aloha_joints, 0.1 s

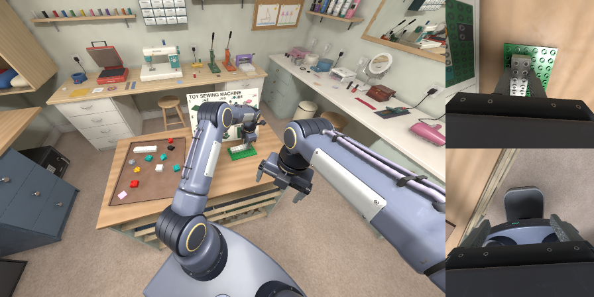R joints -79 24 -36 99 -1 75 44, 307 28 263, 0 0 -100, 0 -100 0, 110. L joints 4 56 -4 61 -18 62 -35, 616 273 32, 0 0 -100, -61 -79 1, 30. Torso joints 530. Base. Camera 37 45 691, 54 37 -75, 57 -82 0
[0.068, 0.975, -0.075, 1.067, -0.322, 1.086, -0.613, 0.28, -1.371, 0.420, -0.626, 1.732, -0.012, 1.309, 0.762, 1.00, 0.530, 0.000, 0.000, 0.000]

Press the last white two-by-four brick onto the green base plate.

[0.074, 0.974, -0.072, 1.076, -0.329, 1.075, -0.636, 0.00, -1.370, 0.420, -0.625, 1.731, -0.011, 1.309, 0.762, 1.00, 0.530, 0.000, 0.000, 0.000]
